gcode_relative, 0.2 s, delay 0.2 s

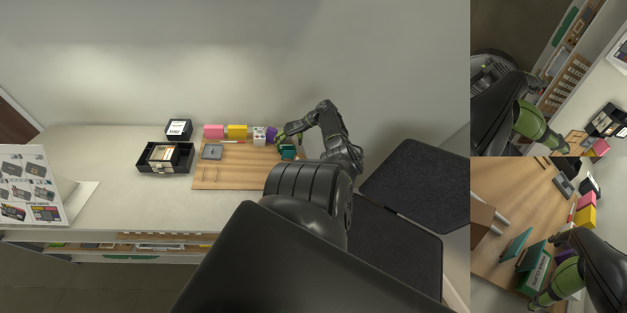R 163 -726 60, 7 -12 -99, 85 52 0, 96, tips 15 -12 123, 24 105 124, 6 106 125, -10 40 66, -22 39 59. L 426 190 207, 28 -93 -24, -11 -28 95, 96, tips 15 12 123, 21 -106 124, 4 -106 125, -13 -107 122, -28 -104 102. Base. Head -58 47. Camera 62 -69 621, 36 -58 -73, -85 -53 0

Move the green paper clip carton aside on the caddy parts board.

T1 G91 G1 X-0.2 Y0.0 Z-10.7
